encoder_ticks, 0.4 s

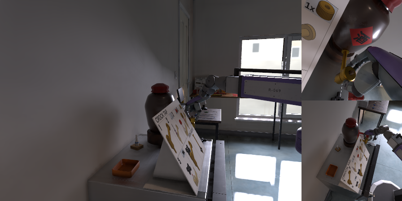R joints 51 91 55 15 -57 -25, 490 -461 1024, 1 0 -100, 86 -51 1, 30, tips 15 23 122, 24 69 123, 6 68 123, -8 28 67, -17 30 58. Torso joints 711. Base. Camera 594 729 1324, 10 -98 -16, -99 -10 -2
2631,3088,55,2218,1401,1765,30,15,23,122,24,69,123,6,68,123,-8,28,67,-17,30,58,711,0,0,2048

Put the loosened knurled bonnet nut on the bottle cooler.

2631,3122,57,2212,1369,1775,15,17,43,115,23,56,120,6,60,119,-8,29,64,-16,31,57,711,0,0,2048
